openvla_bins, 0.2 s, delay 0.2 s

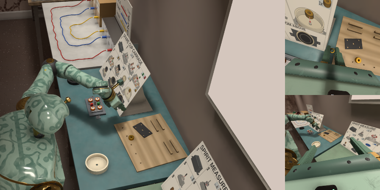R -139 340 1159, 38 -39 84, 92 10 -37, 110. L -102 63 1841, 46 47 75, 45 61 -65, 14. Base. Camera 1347, 8 -76 -65

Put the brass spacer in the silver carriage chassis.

128 128 128 128 128 128 255 95 113 140 129 124 125 0 128 128 128
